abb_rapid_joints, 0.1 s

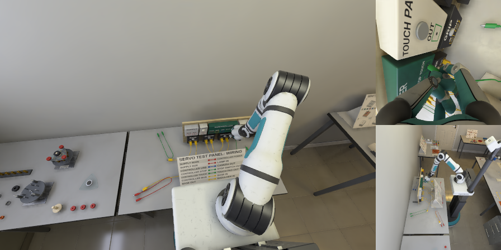R joints 33 55 112 -50 -19 -123, 553 -243 972, 49 -2 -87, -68 61 -40, 18, tips 0 32 86, 10 4 143, -3 -10 124, 2 9 142, 18 6 102. Torso joints 937. Base. Camera 12 174 1875, 59 -9 -80, -14 -99 0
MoveAbsJ [32.8,54.8,112.1,-49.8,-19.2,-123.3], vmax, fine, tool0;
g_MoveTo 18.5;
Set_thumb [0.0,32.2,86.0];
Set_index [9.9,3.5,142.9];
Set_middle [-3.1,-9.8,124.5];
Set_ring [1.7,9.0,141.9];
Set_little [18.0,5.7,102.2];
Set_torso [937.1];
Set_base [0.0,0.0,0.0];

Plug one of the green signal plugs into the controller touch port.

MoveAbsJ [32.5,54.9,111.1,-50.4,-19.2,-122.5], vmax, fine, tool0;
g_MoveTo 23.2;
Set_thumb [0.0,28.5,99.8];
Set_index [-7.6,2.7,132.0];
Set_middle [-13.0,-18.2,106.5];
Set_ring [5.6,-7.1,132.0];
Set_little [20.5,7.2,90.5];
Set_base [0.2,0.0,0.0];
